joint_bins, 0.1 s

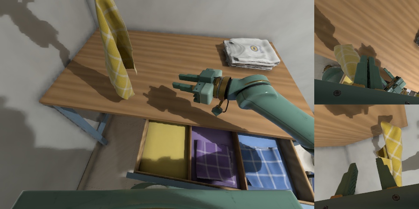R joints 37 50 -40 131 66 -44 15, 478 -78 949, 52 79 -34, -84 55 0, 36. L joints 114 29 -62 87 138 -131 -64, 558 124 1180, 31 -22 -92, 10 -96 26, 2. Torso joints 254. Base. Head 0 57. Camera 172 0 1275, 54 0 -84, 0 -100 0

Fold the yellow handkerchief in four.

128 128 128 128 128 128 128 83 128 128 128 128 128 128 128 0 128 128 128 128 128 128
